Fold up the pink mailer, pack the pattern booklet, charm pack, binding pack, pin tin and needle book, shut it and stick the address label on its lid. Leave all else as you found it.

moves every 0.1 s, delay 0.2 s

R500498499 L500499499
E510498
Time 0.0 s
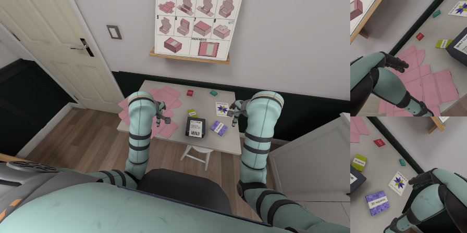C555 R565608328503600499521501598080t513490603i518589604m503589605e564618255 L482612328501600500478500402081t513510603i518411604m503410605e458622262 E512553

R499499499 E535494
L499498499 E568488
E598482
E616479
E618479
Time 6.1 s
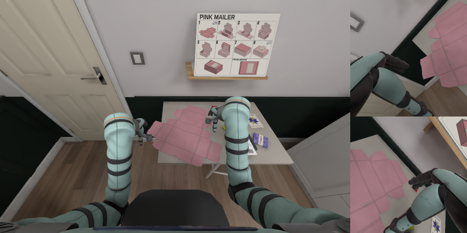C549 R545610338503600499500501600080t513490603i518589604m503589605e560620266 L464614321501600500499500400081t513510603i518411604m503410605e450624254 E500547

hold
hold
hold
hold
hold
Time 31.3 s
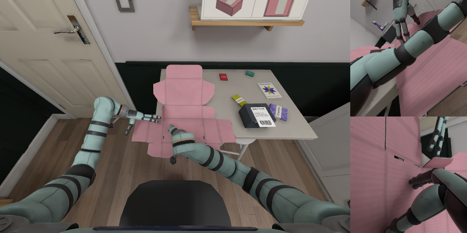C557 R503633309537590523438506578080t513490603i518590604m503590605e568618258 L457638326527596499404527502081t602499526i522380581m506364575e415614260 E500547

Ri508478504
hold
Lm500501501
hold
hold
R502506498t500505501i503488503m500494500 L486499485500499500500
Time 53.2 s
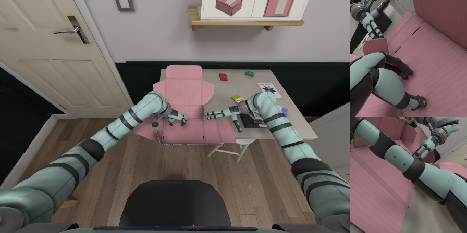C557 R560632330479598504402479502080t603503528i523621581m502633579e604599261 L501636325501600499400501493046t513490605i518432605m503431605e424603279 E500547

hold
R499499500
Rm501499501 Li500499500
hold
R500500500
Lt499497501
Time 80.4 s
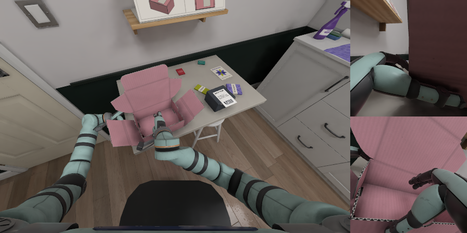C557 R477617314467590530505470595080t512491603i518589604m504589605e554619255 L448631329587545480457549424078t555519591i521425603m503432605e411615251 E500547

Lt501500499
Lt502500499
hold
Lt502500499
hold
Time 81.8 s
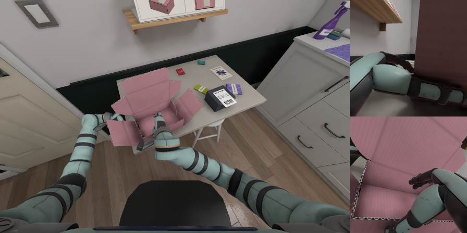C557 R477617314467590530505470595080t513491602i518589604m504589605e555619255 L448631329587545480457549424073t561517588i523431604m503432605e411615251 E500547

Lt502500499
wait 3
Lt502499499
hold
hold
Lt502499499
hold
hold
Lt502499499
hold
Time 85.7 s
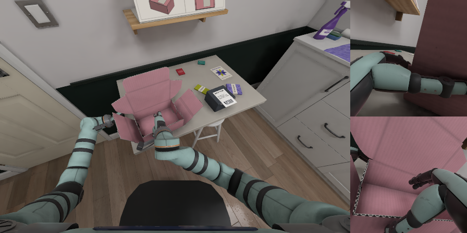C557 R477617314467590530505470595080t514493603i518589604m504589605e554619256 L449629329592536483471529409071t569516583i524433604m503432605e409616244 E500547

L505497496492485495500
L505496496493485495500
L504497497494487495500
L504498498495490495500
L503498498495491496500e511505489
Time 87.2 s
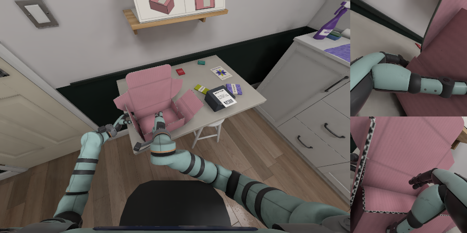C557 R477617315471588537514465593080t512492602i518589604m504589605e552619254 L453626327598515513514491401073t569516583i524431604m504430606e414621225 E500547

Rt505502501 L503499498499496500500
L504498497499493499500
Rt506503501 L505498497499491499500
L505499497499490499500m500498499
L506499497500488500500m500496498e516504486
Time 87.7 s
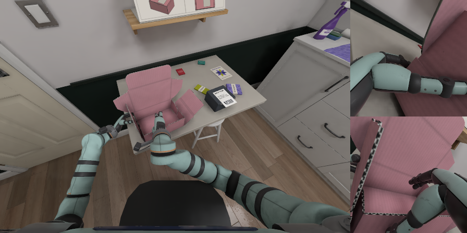C557 R477617314471588537514466593080t511490602i518589604m504589605e552619254 L453626327597515517519490402070t569516583i526434604m504434606e416621222 E500547

Rt506503501 L507500497501485501500m499496498e517503483
Rt506502500 L507500498501484501500m499500499e522502483
L507499498502484501500t498501501m499504500e526502485
L506499498504487505500m500507501e521501489
R500499500 L505500499505491508500e515501492
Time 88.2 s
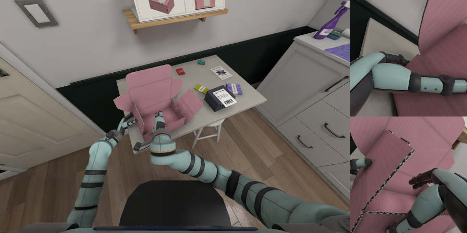C557 R477617315471588537514465593080t512492602i518589604m504589605e552619254 L455626327589514543544490411072t571515582i526432604m503429604e425623214 E500547

L505502499506492509500e513501494
Rt507502501 L505502499505492509500i500503500m501502500e514501494
Rt508502501 L503500499503495506500m502502500e511500497
Rt508502501 Lm502502499
hold
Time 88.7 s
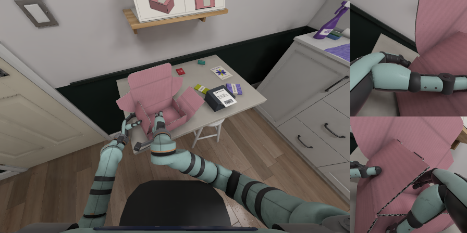C557 R478617315471588537514465593080t512491602i518589604m504589605e552619254 L456627328578518560560503420069t573514580i526433604m503432606e432623209 E500547

hold
Lm499502499
Rt508502500 L503500499500500503500
Rt509502500 L502499499499501507500e502500501
L502498498498502511500e499500502
L502499499497503512500e496501503
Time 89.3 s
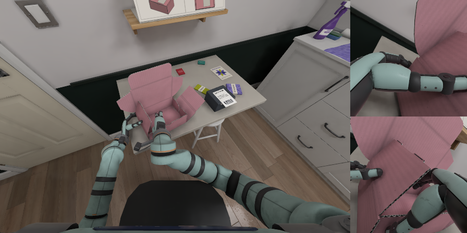C557 R478617315471588537513465593080t512491602i518589604m504589605e552619254 L456627328578519560561504421069t574514580i526433605m504432605e433623209 E500547

L503500499497503513500e494501505
R499498500502502501500 L503500499500501513500e493499502
R500497499502503501500 L503501499504500513500
R500497499502503500500 L504501499506500514500m500500501
R500497499502503500500 L503502499506500513500
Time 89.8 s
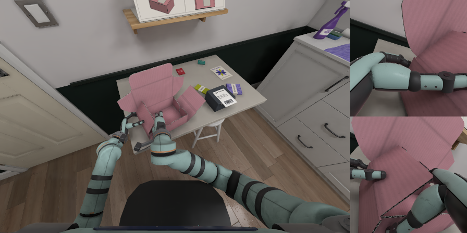C557 R478617315471588538514464592080t512491602i518589604m504589605e553619254 L456627327575535555555512417068t575513579i527432605m504433605e428623211 E500547

L503502499505500509500m499499502
Lt492504505m500499500
L502501499501499503500
Rt509503501 Lt491505506m500500499
hold
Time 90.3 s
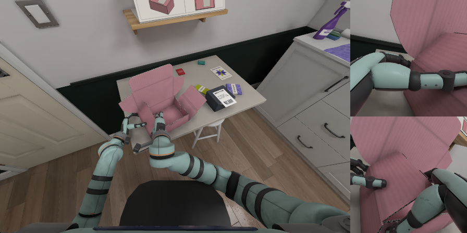C557 R478617314473587541516462591080t512491602i518589604m504589605e552619254 L456628328571541557552525418068t577512578i526431605m503432606e426622211 E500547

Rt508503501
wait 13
Rt507503500
hold
hold
hold
hold
hold
hold
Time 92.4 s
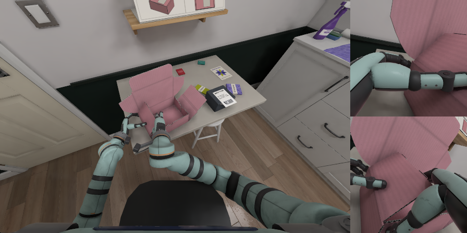C557 R478617315473587541516462591080t511491602i518589604m504589605e552619254 L456628328570542557552525418069t576513578i526431605m503432605e427622211 E500547

hold
Ri500499500
hold
hold
Ri500501500
hold
hold
hold
Rt507503501
Ri500499500
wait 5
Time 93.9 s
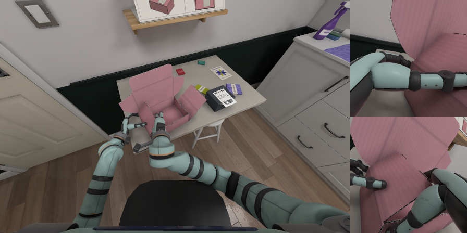C557 R478617315473587541516462591080t511491602i518589604m504589605e552619254 L456628328570542557552525418069t576513578i526431605m503432605e427622211 E500547

hold
hold
hold
hold
Rt507502500
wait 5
Rt507503501
hold
L502500499499500498500
L502499499497499492500
L502499499496499489500e500501501
L501498499496499489500t496501503e495500501
L501497499495499489500t499499502i499506500m500501500e493499502
L501497499495500488500t501497501m501503500
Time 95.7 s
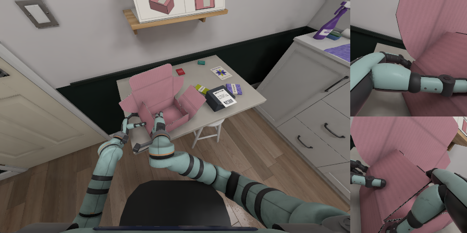C557 R478616314473587541516462591080t512492602i518589604m504589605e552620253 L456628328574537556554517418072t572516581i526431605m503432605e426623211 E500547

L500498499498504492500t502497500m501505500
L499499499502509498500t499501500i500504499m501506499
L498499499504512501500m500508499
L497500499505513501500m500508499
R498499500501502501500 L496500499505512502500i499504500m499508499
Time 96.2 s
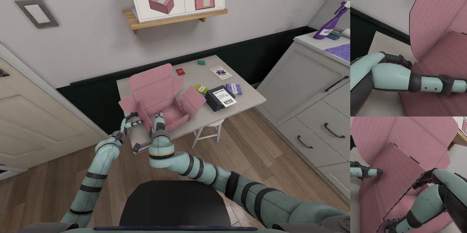C557 R478616314473587541517462591080t513492602i518589604m504589605e551619253 L456627328583526550551502414071t570515583i526432605m504431605e415620214 E500547

R497499499 L496500499504511504500
R496500498501503500500 L496500499504511505500m499506499
R495500499500504500500 L495500500505511505500m500505499
R494499499500504501500t504502500e490498501 L494500500505511505500m500503499
R494499498501504500500e491497504 L493499500504511506500m501501499
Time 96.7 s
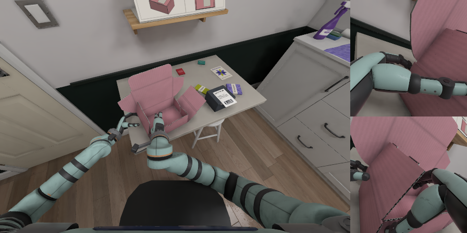C557 R477616314474587542519462591080t513491602i518589604m504589605e550620252 L454627327591526533531512406072t569517583i526431605m503434605e386603229 E500547

R493499498501504500500e490497504 L493499500504512506500m502499500
R493499498501504501500e490497503 L493499500505512506500m503497500
R493498498500504501500e490497503 L493500501507512506500m502495500
R494498498500504500500e490496503 L494500501508512505500m500498500
R495499498501504500500t504503501e491497503 L494500501509512505500m499500500
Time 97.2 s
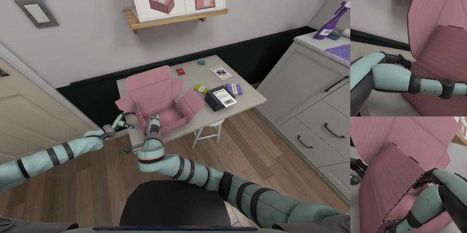C557 R473617313476587544524462589080t513491602i518589604m504589605e545618253 L450628327593532517510522403073t569517583i526430605m504433605e375582247 E500547

R495498498501503501500e492497503 L495500500510512505500m498502500
R495498498500503501500e493497504 L496500500509511505500
R496498499500503500500e494496505 L497500501509510505500
R498499499e496496505 L497500501510510505500
R499499499t505504501e499497506 L498500501510509505500
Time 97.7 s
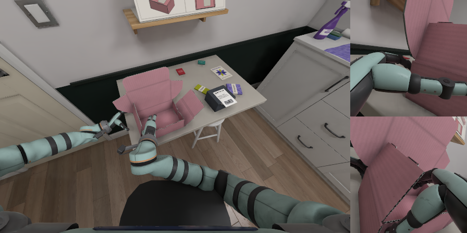C557 R470616311479587545529462588080t512490602i518589604m504589605e541617254 L446629327592538503487537408074t569517583i526429605m504432605e375576257 E500547

R501499498500496501500t505504501e509498512 L497500506507510504500
R503500494498490501500e520497518 L495500514504511503500
R504502492497486501500e525496518 L494500520503510503500
R505502491497485501500t501501500e526497514 L494500521502509503500i500502500
R509502490498488501500e525499509 L496500520502507503500
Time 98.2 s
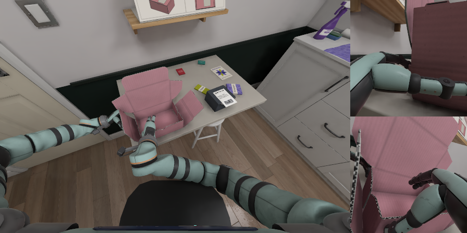C557 R470617310476587542524463590080t515492603i518589604m504589605e545616260 L444631331589544491468548418072t569517583i526434605m503432605e380576265 E500547

R513501490499492500500t498498501e523500505 L498499519501505504500
R515501491500494500500t497497501 L498500519501504504500
R515501492500495500500t497497500 L498500520501503504500
R511501494500497500500 L499499513501501503500
hold
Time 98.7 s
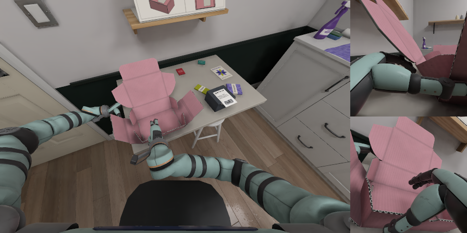C557 R474619305467588534505466594080t515491604i518589604m504589605e559615263 L441632342585549481455548424071t569517583i526436604m503432605e390578277 E500547

hold
hold
L501498499
hold
hold
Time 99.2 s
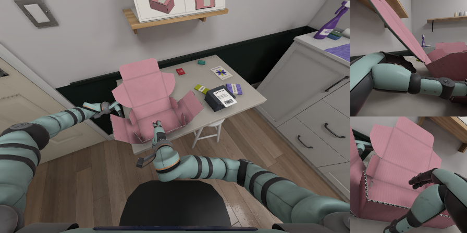C557 R477619303466588533503466594080t513490603i518589604m504589605e562615263 L440632345583551480453547425071t569517583i526436604m503432605e393578280 E500547

L501498499
hold
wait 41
Lt487506505i493497501
Lt482507508
Lt481506507i493498500
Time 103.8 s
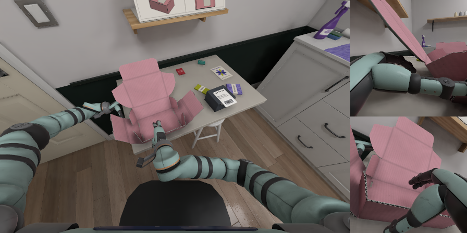C557 R477619303466588533503466594080t513490603i518589604m504589605e562615263 L440632345583551480453547425071t569517583i526436604m503432605e393578280 E500547

Lt483504506i497499500
hold
hold
hold
hold
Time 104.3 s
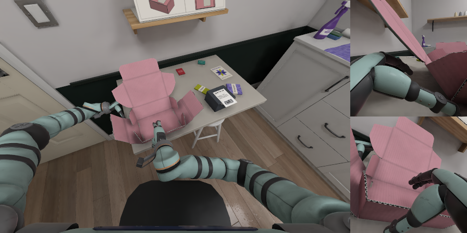C557 R477619303466588533503466594080t513490603i518589604m504589605e562615263 L440632345583551480453547425077t544521595i518432605m503432605e393578280 E500547

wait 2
R505498502501500502500 L504498495500501500500
R509497505501501504500 L507498492500502500500
R510496506501502504500 L507497492500503500500
R509496505502502504500 L507497491500503500500
R506496507502505504500e502499501 L508496489500502499500
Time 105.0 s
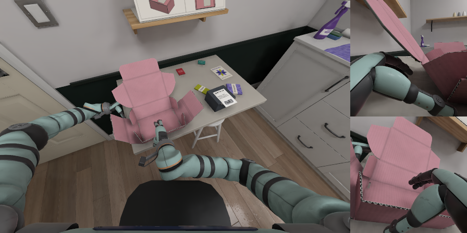C557 R478619305464587534504465594080t513490603i518589604m504589605e565615263 L442632344583551479452547426078t542523595i518432605m503432605e393578279 E500547

R501495509501509503500e491501499 L507495488500501498500
R499494509501510502500 L507494486499502497500
R499494509502510502500 L508494485499502496500
R499495510502510503500 L508495485499502497500
R499496510502509502500 L508496486499502497500i500501500
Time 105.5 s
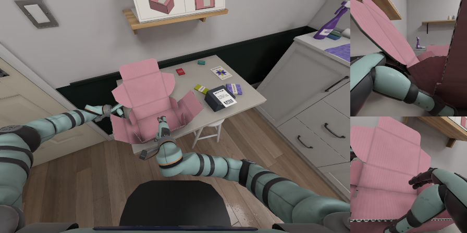C557 R480617309463584539516464592080t513490603i518589604m504589605e563615262 L445631339583550476451548427078t542523594i518432605m503432605e389577277 E500547

R499497506504506501500 L507498490t500503498i500502500
R499499502505504500500 L504501494i500503500
R500500500503502499500t502503501 Lt500504497
Li501504500
Rt502504501 Lt499500500i501505500
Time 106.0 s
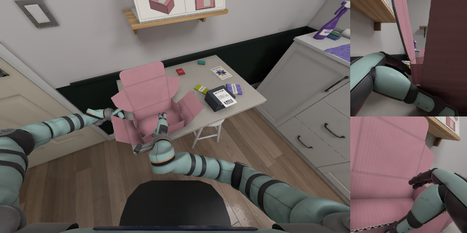C557 R480616314467580550531459586080t512488602i518589604m504589605e557617261 L448630333585545473451549428081t541525593i517432605m503432605e387577274 E500547

R500499500 Lt500498502
Li501505500
Li500504499
Rt502502500 Li500502499
Rt503503500 Lt500507495i499500499
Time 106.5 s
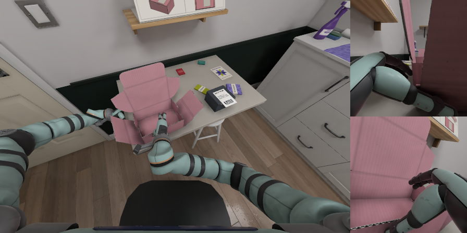C557 R480616314468581550531459586080t512490603i518589604m504589605e557617261 L448630333585545473451549428077t541522595i518434605m503432605e387577274 E500547

Li499498500
Rt503503501 Lt499506496i499496501
Lt499500500i500496501
Rt502502500 Lt500497502i502497501
Rt502502500 Li503500501
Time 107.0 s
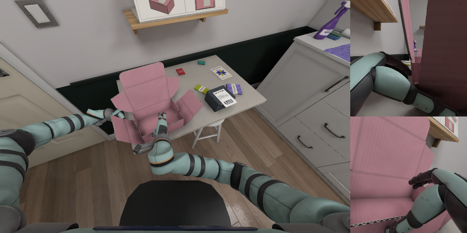C557 R480616314468580550531459586080t513492603i518589604m504589605e557617261 L448630332585545473451549428081t541528591i517432605m503432605e387577274 E500547

Li504503501
Lt500499501i503507500
Li501509498
Li499506498
Li497504498
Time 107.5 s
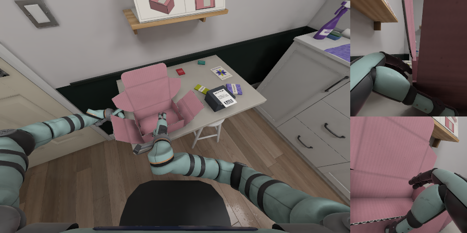C557 R480616314468580550531459586080t513492603i518589604m504589605e557617261 L448631332585545473451549428080t541525593i520431606m503432605e387577274 E500547

Li496501498
Lt500501499i496498500
Rt501501500 Li497493501
Li500494502
Li504495502
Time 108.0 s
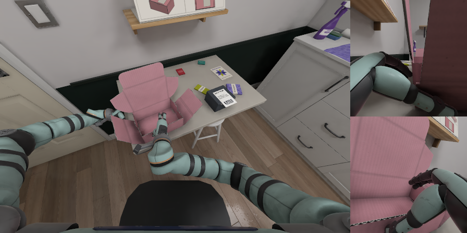C557 R480616314468580550531459586080t514493603i518589604m504589605e557617261 L448630332585545473451549428078t541524594i516436604m503432605e387577274 E500547

Li508498502
Li508502501
Lt500500501i506507500
Li503509499
hold
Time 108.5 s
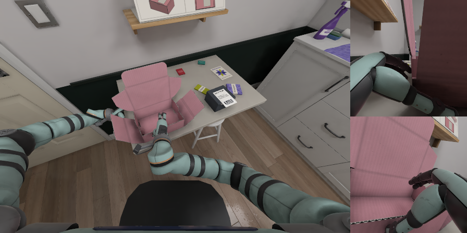C557 R480616314468580550531459586080t513493603i518589604m504589605e557617261 L448631332585545473451549428081t541525593i520428607m503432605e387577274 E500547

hold
hold
hold
hold
hold
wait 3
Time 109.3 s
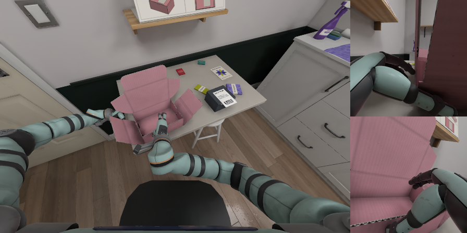C557 R480616314468581550530459586080t513493602i518589604m504589605e557617261 L448631333585545473451549428077t541523594i523436606m503432605e387577274 E500547

Rt502501500
hold
hold
Rt503501501
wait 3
Li500501500
hold
hold
Lt500502499
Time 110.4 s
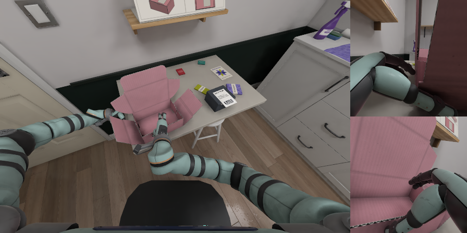C557 R480616314468581550530459586080t513491603i518589604m504589605e557617261 L448631333585545473451549428077t541523594i523436606m503432605e387577274 E500547

Lt500503498
Rt502502500 Lt500504497
Lt500505496
Lt500501499
Lt500499501
Lt500498502
hold
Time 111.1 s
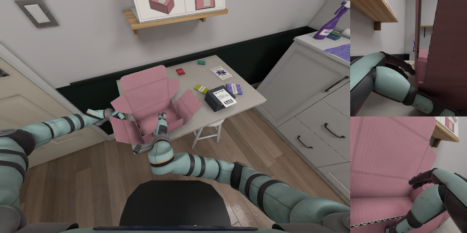C557 R480616314468581550530459586080t513492603i518589604m504589605e557617261 L448631333585545473451549428080t541527591i522436606m503432605e387577274 E500547

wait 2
Lt500505497
Lt500506496
Lt500505497
Lt500502499
Lt499500500
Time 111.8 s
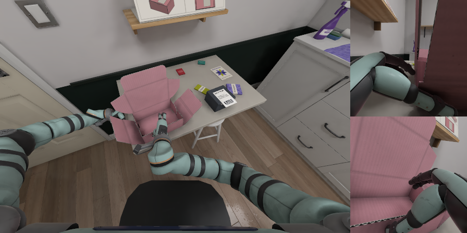C557 R480616314468581550530459586080t513492603i518589604m504589605e557617261 L448630333585545473451549428076t542523594i522436606m503432605e387577274 E500547

Lt499501500
hold
Lt500501499
Lt500503498
hold
hold
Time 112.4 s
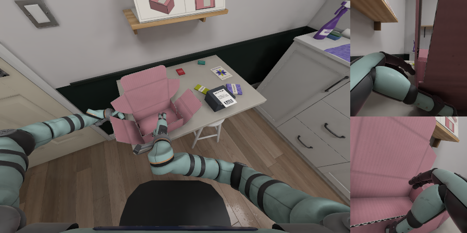C557 R480616314468581550530459586080t513492603i518589604m504589605e557617261 L448631333585545473451549428076t541523595i522436606m503432605e387577274 E500547

hold
hold
hold
hold
hold
hold
hold
hold
hold
hold
hold
Rt503501500
hold
hold
hold
hold
hold
hold
hold
hold
hold
hold
hold
hold
hold
Rt502501500
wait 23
Rt501502500
hold
hold
hold
hold
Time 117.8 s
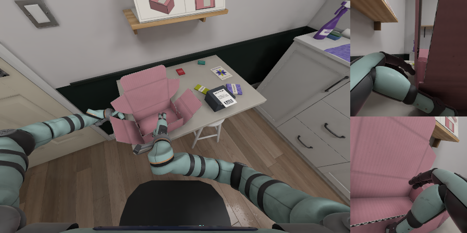C557 R480616314468580550530459586080t513493602i518589604m504589605e557617261 L448631332585545473451549428078t541524593i522436606m503432605e387577274 E500547

Rt502501501
hold
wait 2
Rt503502500
hold
hold
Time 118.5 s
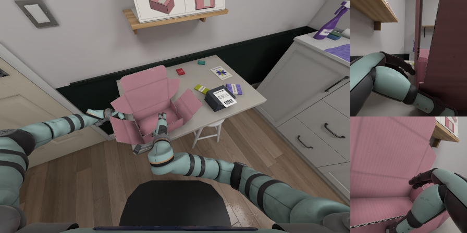C557 R480616314468580550531459586080t513492602i518589604m504589605e557617261 L448631332585545473451549428078t541524593i522436606m503432605e387577274 E500547

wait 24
Rt503501500
hold
hold
hold
hold
hold
hold
hold
hold
L502498498494497500500
L502497498488494499500
L502496498486493498500
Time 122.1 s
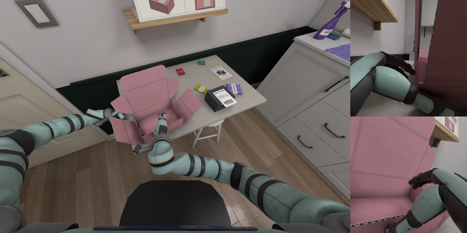C557 R480616314468580550530459586080t514493602i518589604m504589605e557617261 L448630332585544473452548427078t541524593i522436606m503432605e387577274 E500547

L502496498486493499500t501498501
L501496498486493499500t503498500
L502496498487492498500t506498499
L503496497489489497500t507499498
L504496496491486497500t507499498
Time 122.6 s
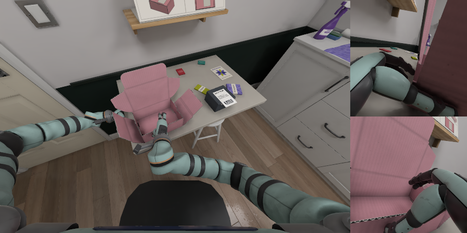C557 R480616314468580550531459586080t515493602i518589604m504589605e557617261 L449629332590535474464527411076t543523594i523437606m503432605e384574272 E500547

L504497496492484496500t503499500
L504497496492484496500t499499501
Rt500501500 L504498496493487496500t497500501
L504498497495490496500t497502500
L504498498495492496500i501500500
